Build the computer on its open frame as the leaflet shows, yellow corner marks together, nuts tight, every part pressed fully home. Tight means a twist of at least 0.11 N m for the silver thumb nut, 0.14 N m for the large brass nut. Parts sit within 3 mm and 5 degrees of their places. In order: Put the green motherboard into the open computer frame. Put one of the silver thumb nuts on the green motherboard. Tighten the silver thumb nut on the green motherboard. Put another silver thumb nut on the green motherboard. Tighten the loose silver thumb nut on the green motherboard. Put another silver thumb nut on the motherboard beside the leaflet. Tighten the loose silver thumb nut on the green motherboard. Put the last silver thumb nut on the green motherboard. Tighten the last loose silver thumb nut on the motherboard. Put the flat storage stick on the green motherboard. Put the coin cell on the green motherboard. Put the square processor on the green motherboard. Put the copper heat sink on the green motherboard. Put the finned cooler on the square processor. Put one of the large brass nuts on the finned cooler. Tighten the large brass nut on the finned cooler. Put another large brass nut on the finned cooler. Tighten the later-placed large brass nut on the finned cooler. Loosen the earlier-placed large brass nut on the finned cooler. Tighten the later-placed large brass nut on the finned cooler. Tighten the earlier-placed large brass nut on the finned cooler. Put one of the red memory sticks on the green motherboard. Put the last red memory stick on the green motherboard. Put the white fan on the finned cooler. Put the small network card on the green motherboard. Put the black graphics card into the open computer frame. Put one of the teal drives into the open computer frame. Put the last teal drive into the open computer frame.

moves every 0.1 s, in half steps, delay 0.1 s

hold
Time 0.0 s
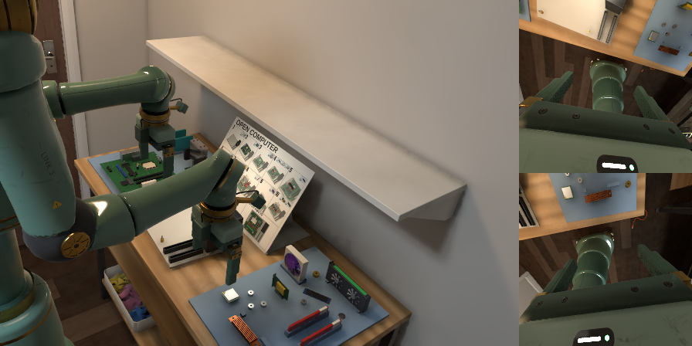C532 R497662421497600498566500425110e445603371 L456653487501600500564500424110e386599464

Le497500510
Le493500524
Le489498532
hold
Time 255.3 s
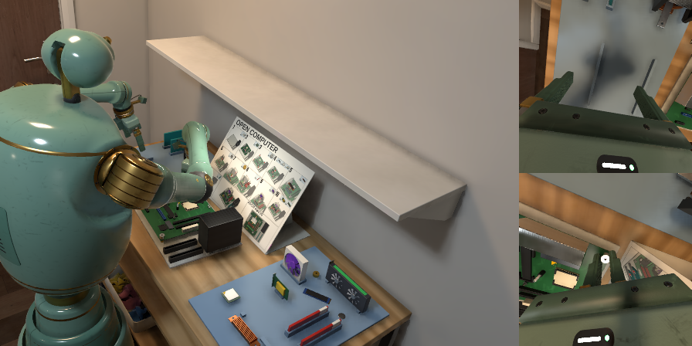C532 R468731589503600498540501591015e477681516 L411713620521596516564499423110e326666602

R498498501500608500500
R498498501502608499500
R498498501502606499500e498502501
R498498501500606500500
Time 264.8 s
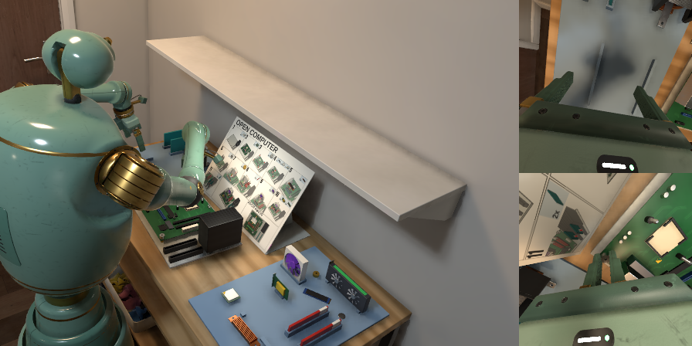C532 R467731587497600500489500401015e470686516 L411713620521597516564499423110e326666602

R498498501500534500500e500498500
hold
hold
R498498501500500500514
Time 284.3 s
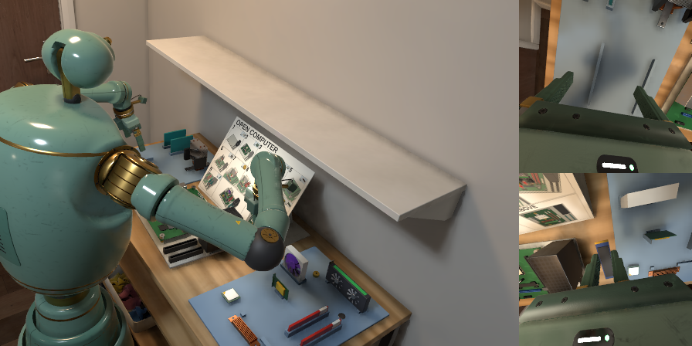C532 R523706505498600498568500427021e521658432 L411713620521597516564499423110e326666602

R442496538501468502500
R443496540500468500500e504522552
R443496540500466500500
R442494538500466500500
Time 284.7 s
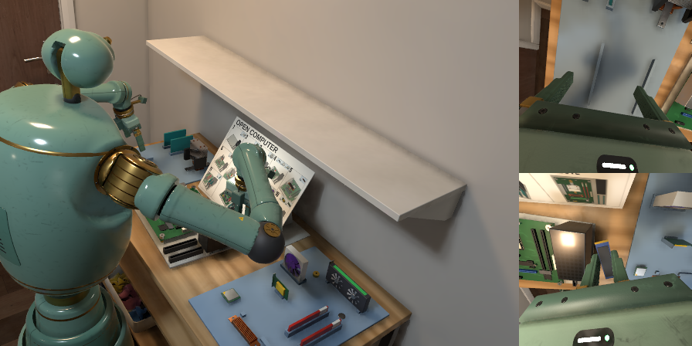C532 R511706514498600497584500446021e522663443 L411713620521596516564499423110e326666602

R441494536500468500500
R442496538500468500500
R442498538501466502500e495518562
R442500538501468502500
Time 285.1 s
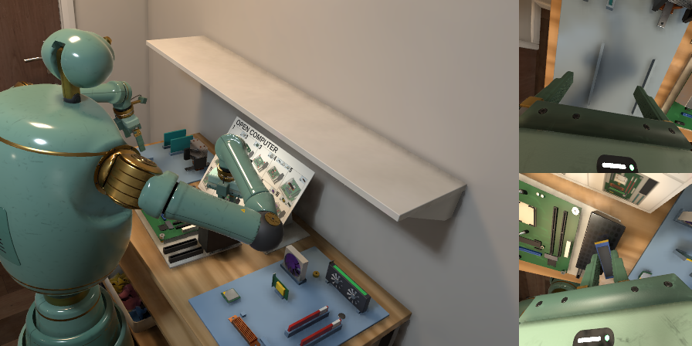C532 R498705522499600497595500469021e523665455 L411713620521597516564499423110e326666602

R445504539500468500500
R445508539500468500500
R444510537500468500500e479522560
R444508537503468501500
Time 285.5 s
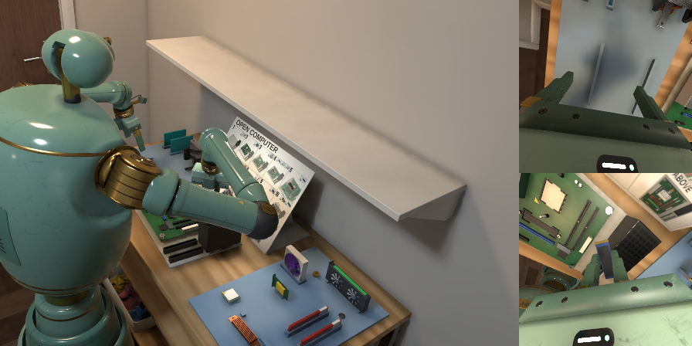C532 R486706531500600496600500494021e520669469 L411713620521597516564499423110e326666602

R444510537503468501500
R445510539500468500500
R445510539500468500500e466520561
R445510539502468499500
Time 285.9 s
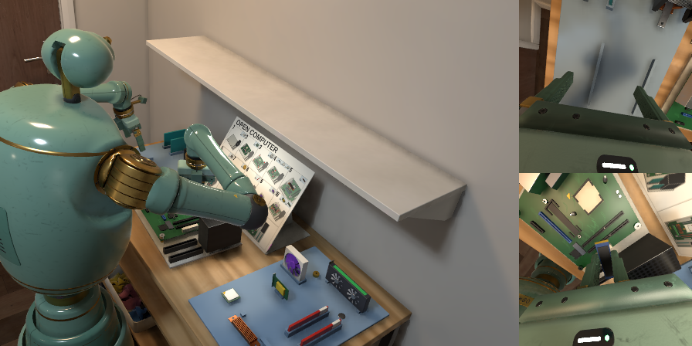C532 R474708540500600496598500518021e515673482 L411713620521597516564499423110e326666602

R445508539503468501500
R446508537500468500500e467502552
R446510537500468500500
R446510537503468501500
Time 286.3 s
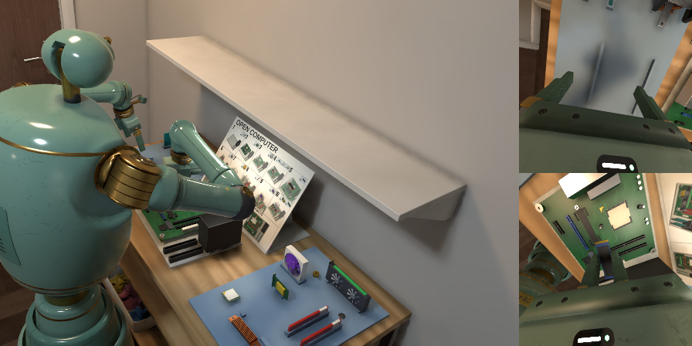C532 R461711549502600496591500542021e507675495 L411713620521596516564499423110e326666602

R449512533503472501500
R464524523500482500500
R481536512
R491544504e471546488
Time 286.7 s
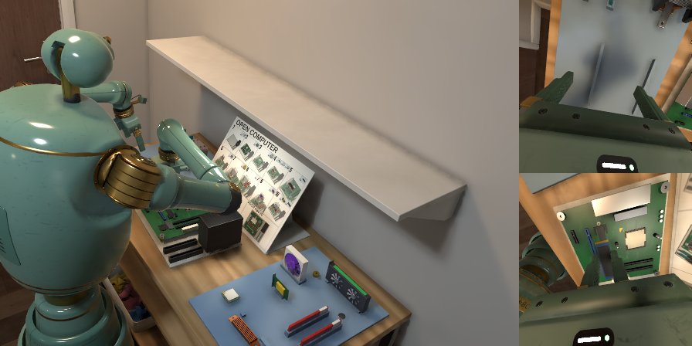C532 R452715555502600496582501557021e498679503 L411713621521597516564499423110e326666602

R494544502
R495534504
R497522503
R498512501
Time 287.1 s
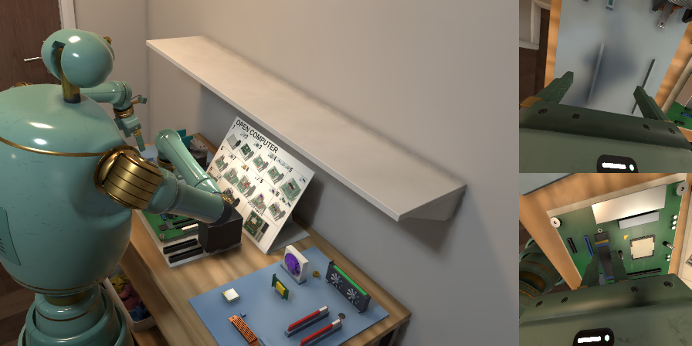C532 R451724556502600496582501557021e492687500 L411713620521597516564499423110e326666602

hold
hold
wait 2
R499508496502500499500
R498518494
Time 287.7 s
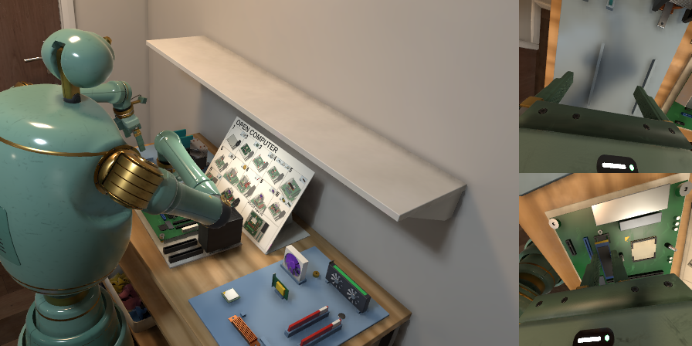C532 R451725556502600497582501557021e491688500 L411713620521596516564499423110e326666602

R499524496
R501524497
R499514498
R499504498e492508497
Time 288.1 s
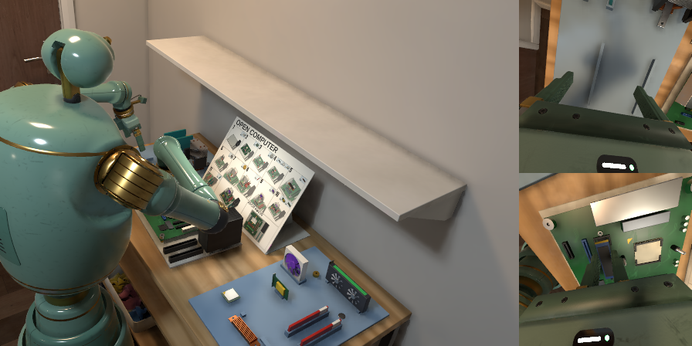C532 R450730556502600497582500557021e490692497 L411713620521597516564499423110e326666602

hold
hold
R500498500
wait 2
R501500502
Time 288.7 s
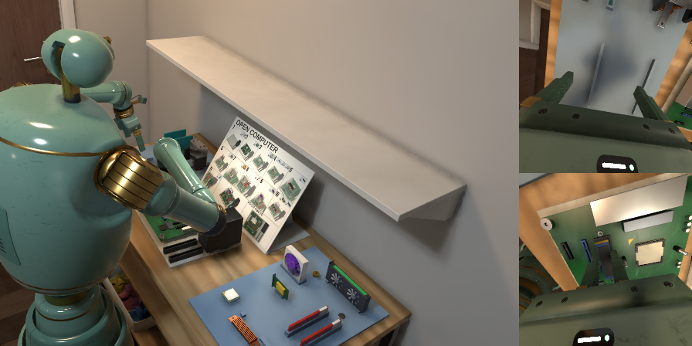C532 R450730556502600497582500557021e489693497 L411713620521597516564499423110e326666602

R501500504
hold
hold
hold
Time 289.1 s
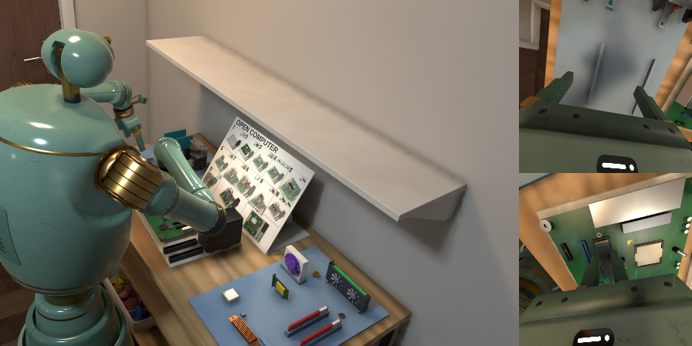C532 R451730556502600497582500557021e489693497 L411713620521596516564499423110e326666602

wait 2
R498500501
R497502499
R499502498
R501502497
R502502499
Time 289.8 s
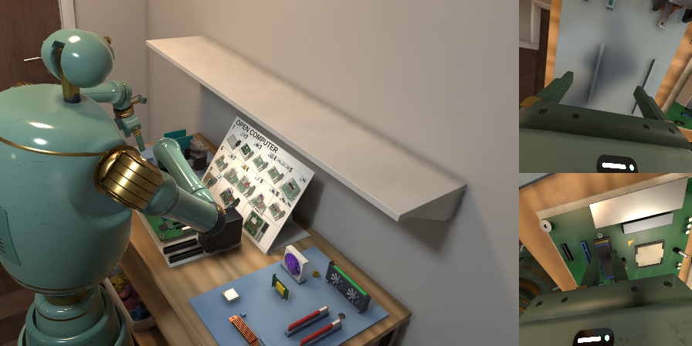C532 R450731556502600497582500557021e488693497 L411713620521596516564499423110e326666602

R500502500
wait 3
R500500500
hold
hold
R500502500
R500504500
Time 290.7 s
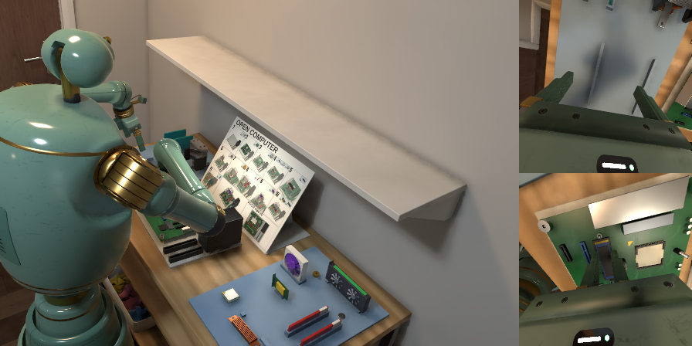C532 R451731556502600497582500557021e488694497 L411713620521596516564499423110e326666602

R500504500
R500506500
R500508500
R500510500
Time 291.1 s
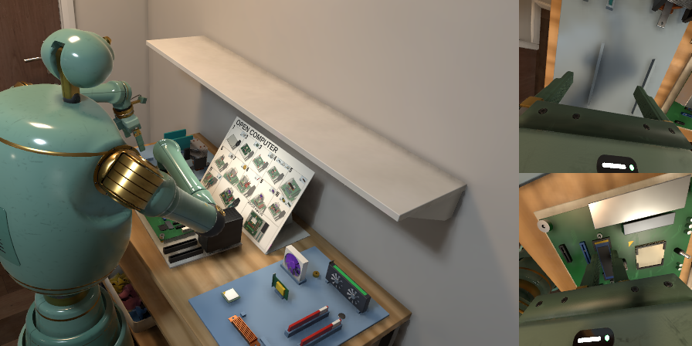C532 R451732556502600497582500557021e488694497 L411713620521596516564499423110e326666602

hold
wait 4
R500506500
R500502500
R501500502
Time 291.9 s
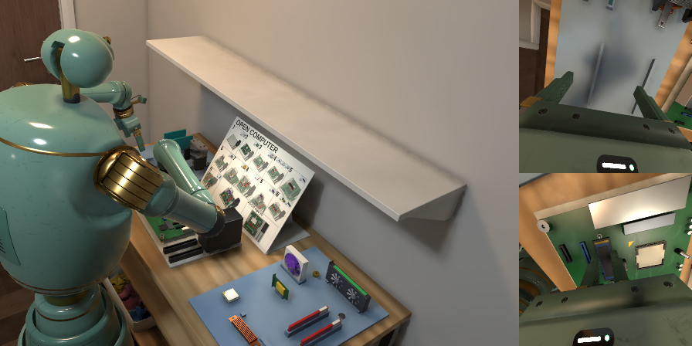C532 R451732556502600497582500557021e488694497 L411713620521596516564499423110e326666602

R501496502
R501492502
R501490502
R500494500
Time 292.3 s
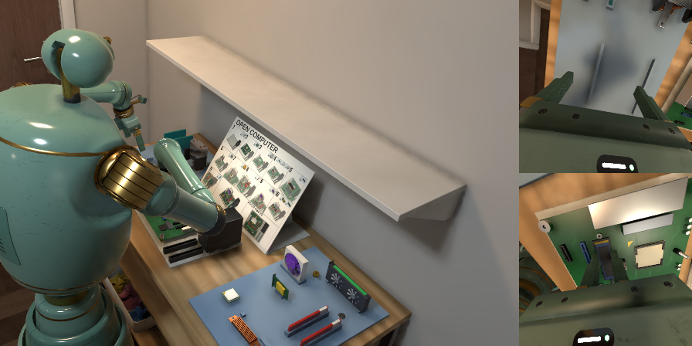C532 R451731556502600497582500557021e488693497 L411713620521596516564499423110e326666602

hold
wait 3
R499496498
R499492498
R499490498
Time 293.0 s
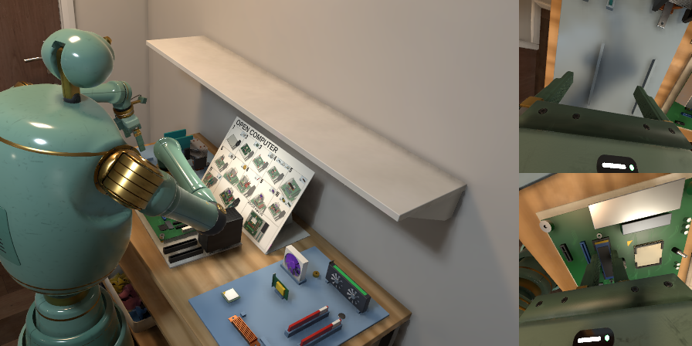C532 R451730556502600497582500557021e489693497 L411713620521596516564499423110e326666602

R501492497
R501498497
R501506497
R501508497
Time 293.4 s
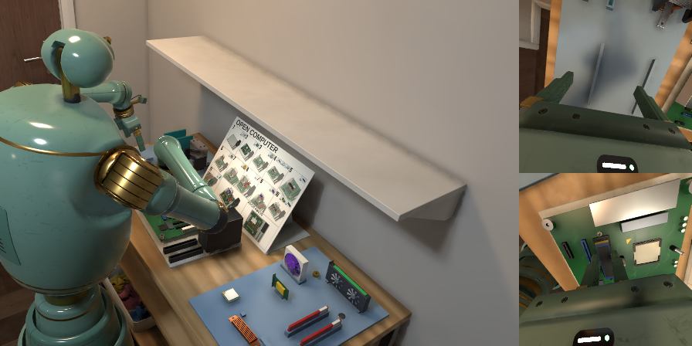C532 R451729556502600497582500557021e490692498 L411713620521596516564499423110e326666602

R500508500
hold
R499502498
hold
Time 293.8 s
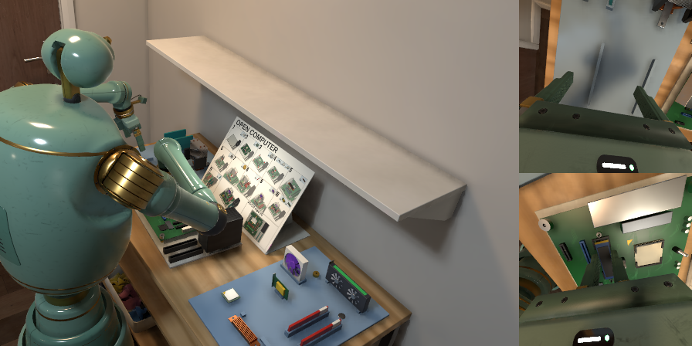C532 R451731556502600497582500557021e489693497 L411713620521597516564499423110e326666602

hold
hold
R498498501
hold
R497500499
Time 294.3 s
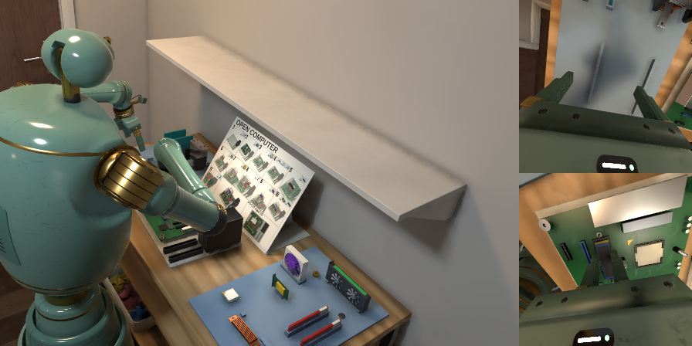C532 R451731556502600497582500557021e489693497 L411713620521596516564499423110e326666602

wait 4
R500500500
hold
hold
hold
R499502498
hold
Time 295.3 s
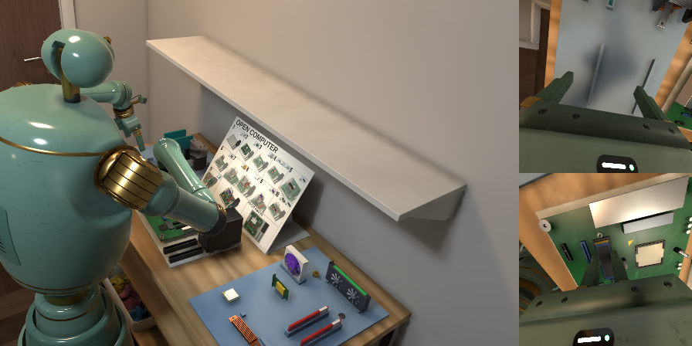C532 R451731556502600497582500557021e489693497 L411713620521596516564499423110e326666602

hold
hold
hold
R499502498e495506498
hold
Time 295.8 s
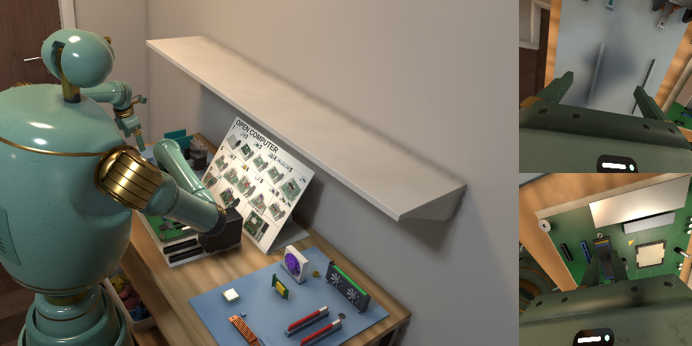C532 R451731556502600497582500557021e489693497 L411713620521597516564499423110e326666602

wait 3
R500502500
R502504499
hold
hold
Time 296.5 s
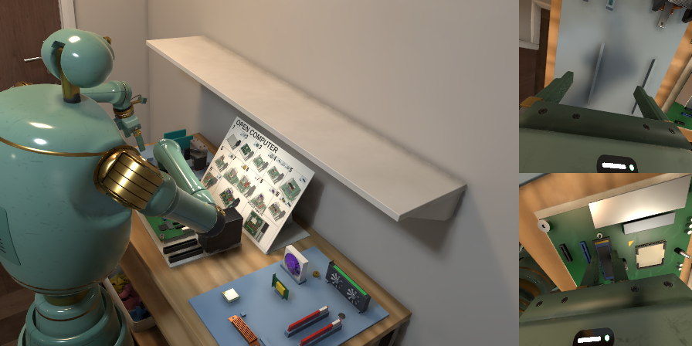C532 R451732556502600497582500557021e488694496 L411713620521596516564499423110e326666602

hold
R502504499
R502506499
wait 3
R502508499
R500510500
hold
hold
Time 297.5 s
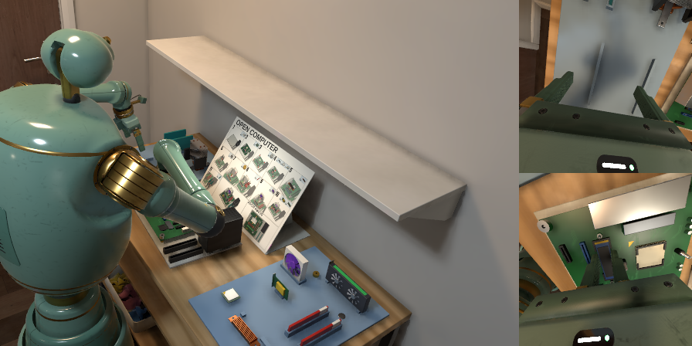C532 R451732556502600497582500557021e488694497 L411713620521596516564499423110e326666602

hold
R500514500
R499516498
hold
hold
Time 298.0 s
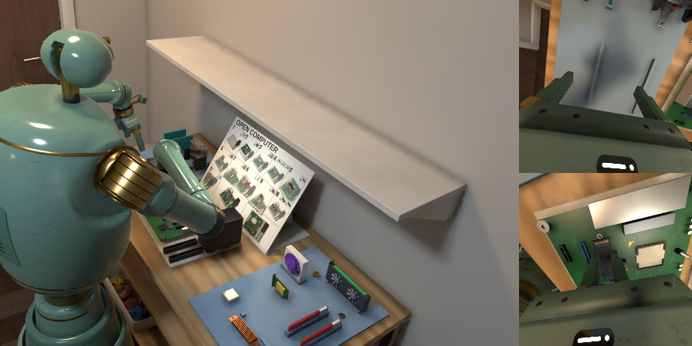C532 R451732556502600498582500557021e488694496 L411713620521596516564499423110e326666602

hold
R500512500
R500508500
R500506500
R500504500
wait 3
R499504498500500500509
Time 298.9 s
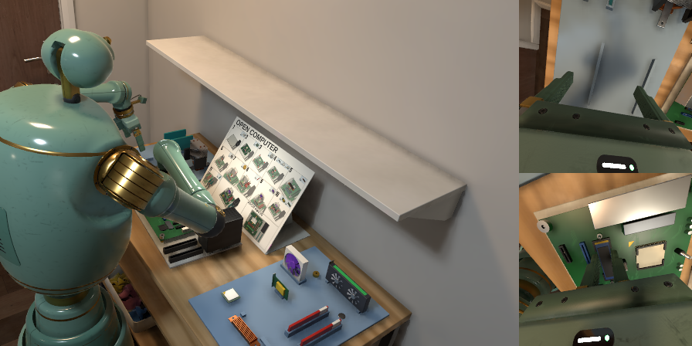C532 R451732556502600498582500557021e488694496 L411713620521596516564499423110e326666602

hold
hold
R500502500498500501509
hold
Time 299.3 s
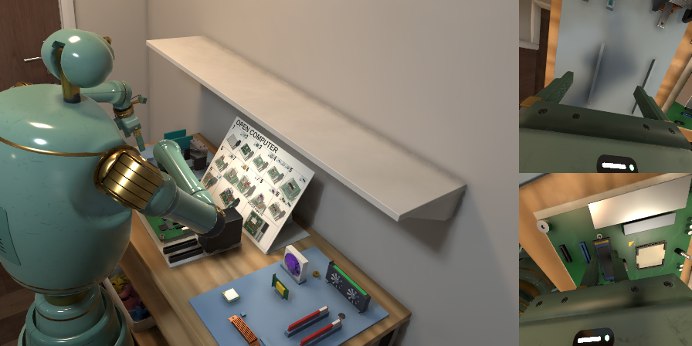C532 R451732556502600498582500557022e488694496 L411713620521596516564499423110e326666602

hold
R500498500
hold
R499494498
hold
R499492498
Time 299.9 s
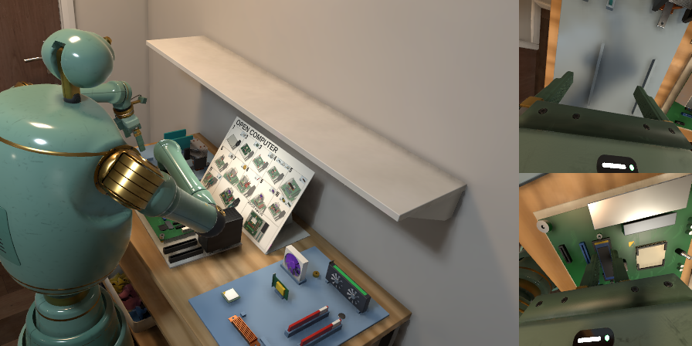C532 R451732556502600497582500557022e488694497 L411713621521597516564499423110e326666602

R500494500
hold
hold
hold
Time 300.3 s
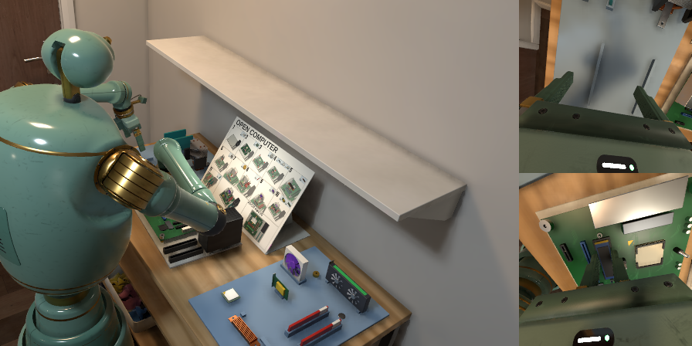C532 R451731556502600497582500557022e489693497 L411713620521596516564499423110e326666602

R499498498502498499490
hold
R500500500500500500500
R500500500
hold
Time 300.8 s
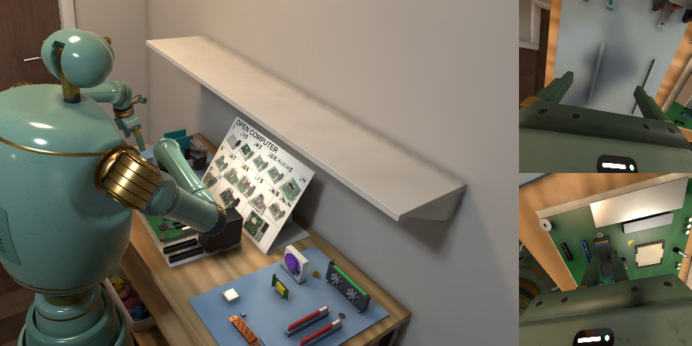C532 R450731556502600498582500558021e489693497 L411713620521596516564499423110e326666602

hold
R500494500
R500488500
R499486498
R499488498
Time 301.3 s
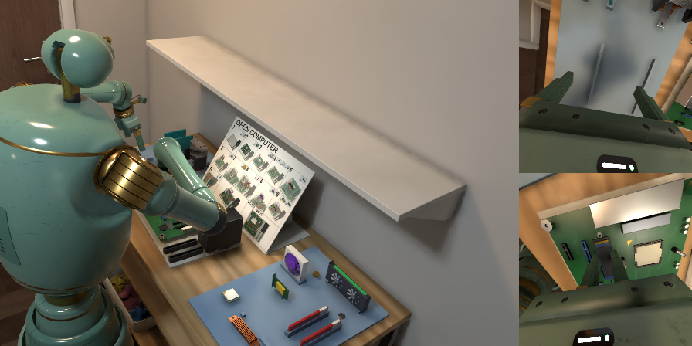C532 R451730556502600498582500557021e489692497 L411713620521596516564499423110e326666602

R500496500
R500506500e493508499
R499510498
R499508498
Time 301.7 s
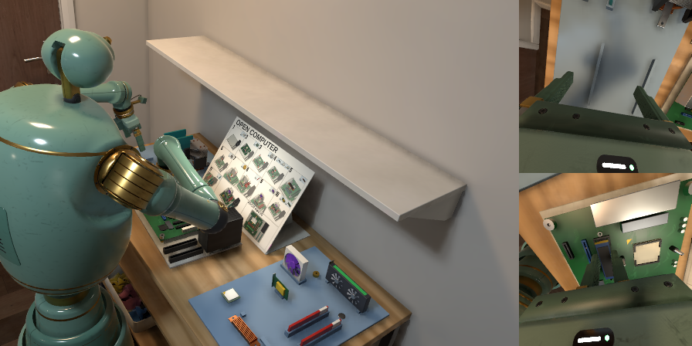C532 R451729556502600497582500558021e489692498 L411713620521597516564499423110e326666602

R500504500
hold
hold
hold
hold
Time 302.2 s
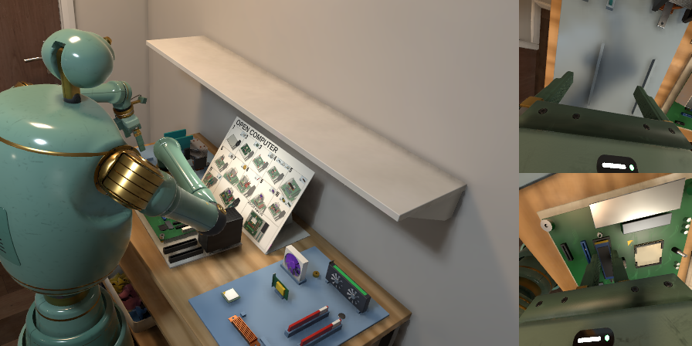C532 R451730556502600497582500558021e489693497 L411713620521596516564499423110e326666602

R499502498
R499504498
R500504500
R500504500
R499502498
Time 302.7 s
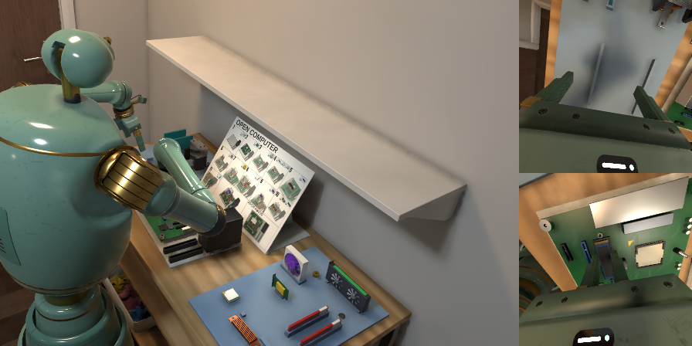C532 R450731556502600497582500558021e488694497 L411713620521596516564499423110e326666602

hold
hold
R500502500
hold
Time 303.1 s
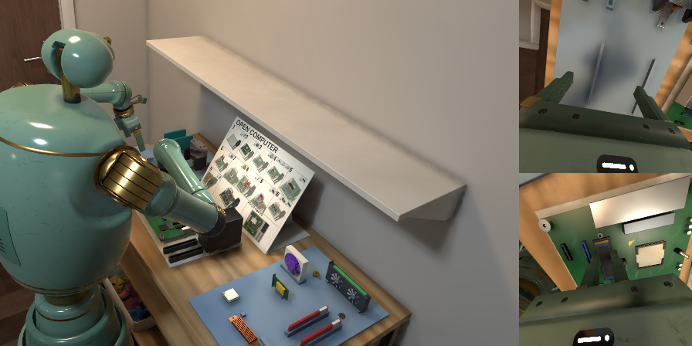C532 R450731556502600498582500558021e488694497 L411713620521596516564499423110e326666602

R499502498
hold
hold
hold
hold
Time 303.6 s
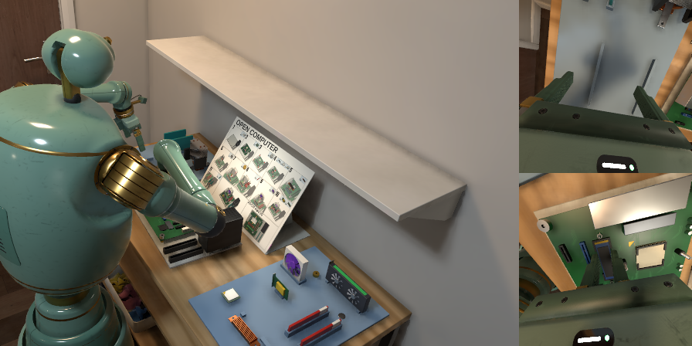C532 R451732556502600497582500558021e488694496 L411713620521597516564499423110e326666602

hold
R500500500
R500502500
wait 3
R500504500
R499506498
R499510498
R499512498
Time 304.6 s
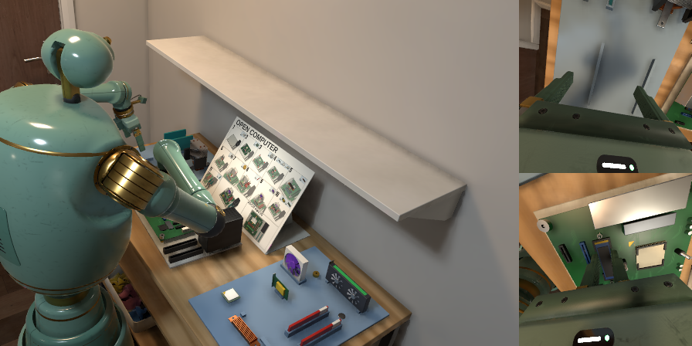C532 R451732556502600497582500558021e488694497 L411713620521596516564499423110e326666602

R499516498
R501518497
hold
hold
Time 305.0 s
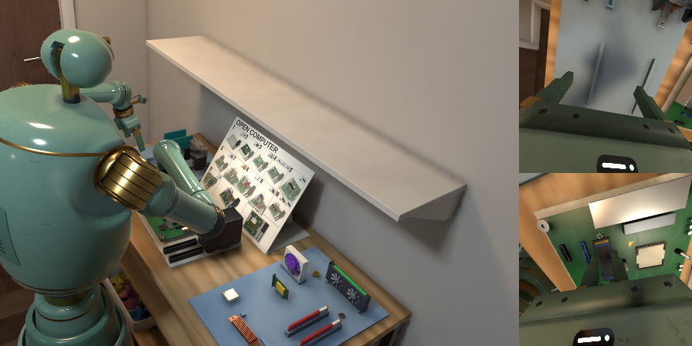C532 R451732556502600498582500558021e488694496 L411713620521596516564499423110e326666602

hold
R501514497
R499512498
R499510498
R499506498
R499504498
R499502498
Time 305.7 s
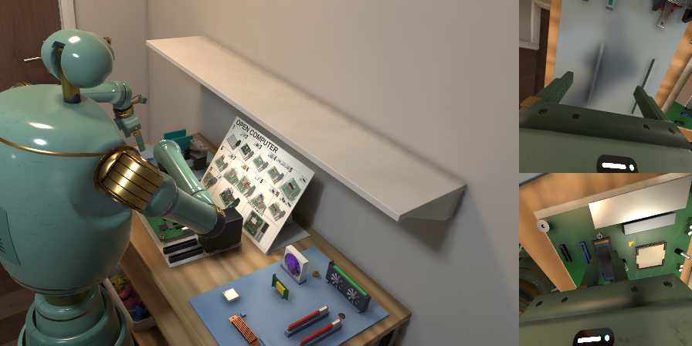C532 R451732556502600498582500558021e488694496 L411713620521596516564499423110e326666602

hold
hold
hold
R499500498
hold
hold
hold
hold
R500498500
R500496500
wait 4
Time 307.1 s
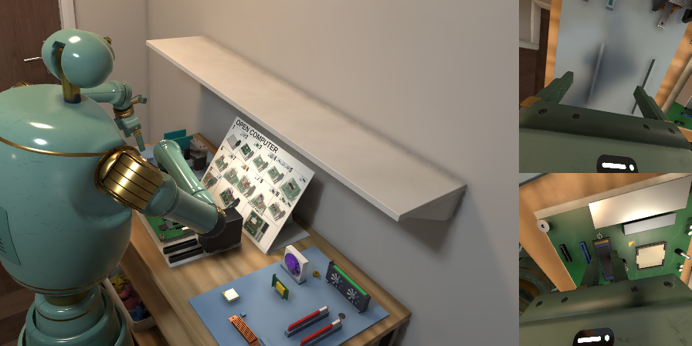C532 R451732556502600498582500558021e488694496 L411713620521597516564499423110e326666602

R501498497
Re496504500
hold
hold
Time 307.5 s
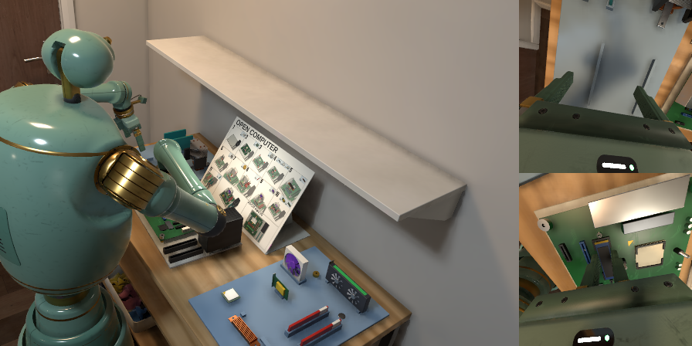C532 R451731556502600497582500558021e488694496 L411713620521596516564499423110e326666602

hold
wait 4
R499496498
R499492498
R502490499
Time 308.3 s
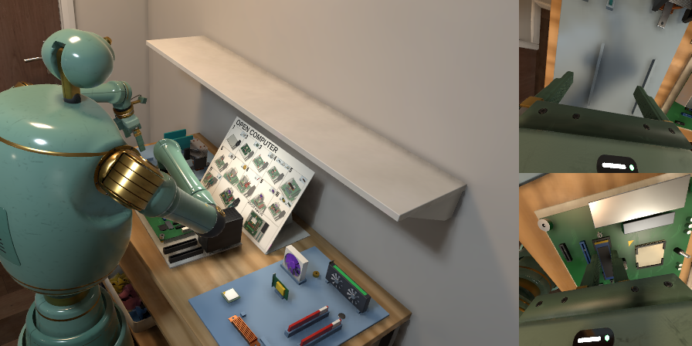C532 R451731556502600497582500558021e488694496 L411713620521596516564499423110e326666602

R502490499
R500490500
R499490498
R497498499
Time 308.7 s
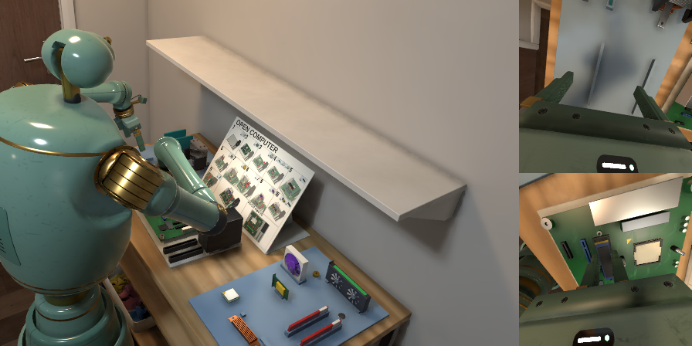C532 R451729556502600498582500558021e489693497 L411713620521596516564499423110e326666602

R498506501
R500508500
R500506500
R499504498
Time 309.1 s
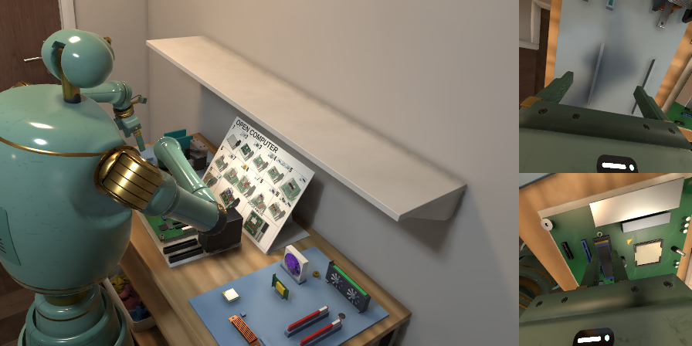C532 R451730556502600497582500558021e489693497 L411713620521597516564499423110e326666602

hold
R500500500
hold
hold
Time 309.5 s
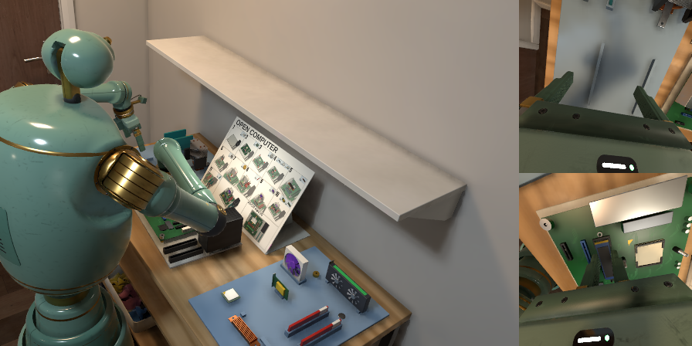C532 R451731556502600497582500558021e489693497 L411713620521596516564499423110e326666602

hold
R499500498
R497502499
hold
R500502500
hold
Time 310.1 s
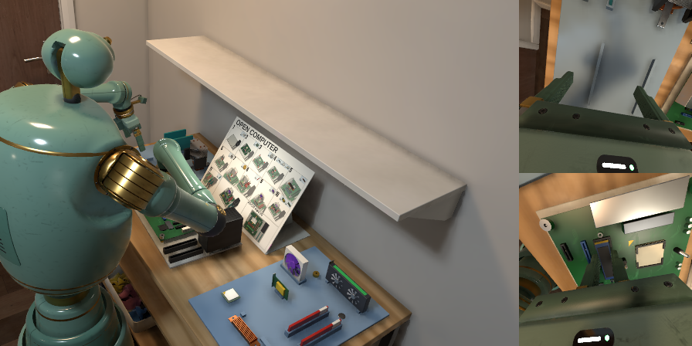C532 R450731556502600497582500558021e488694497 L411713620521596516564499423110e326666602

hold
hold
R500500500
hold
R500500500
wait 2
R500502500
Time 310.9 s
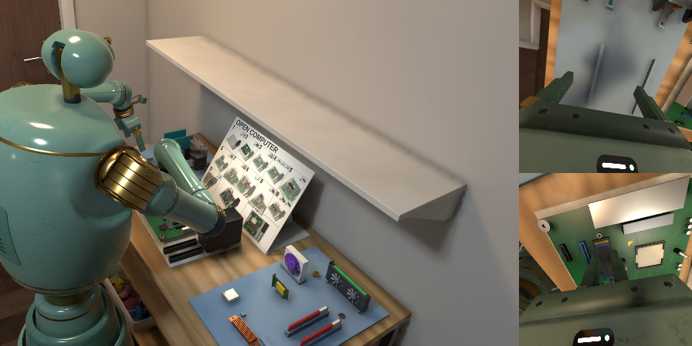C532 R451731556502600497582500558021e488694497 L411713620521596516564499423110e326666602

R500504500
hold
R499502498
hold
hold
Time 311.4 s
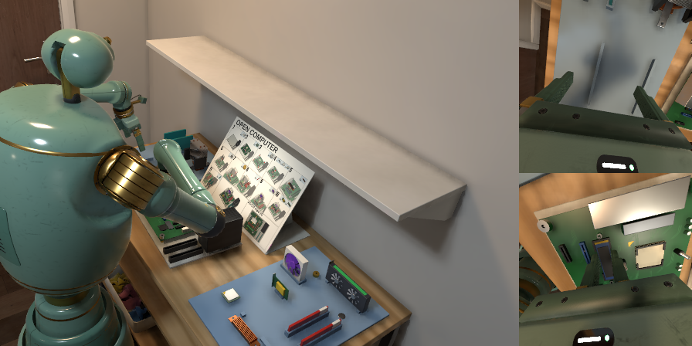C532 R451732556502600498582500558021e488694496 L411713620521596516564499423110e326666602

hold
R500502500
R500504500
R500506500
R500510500
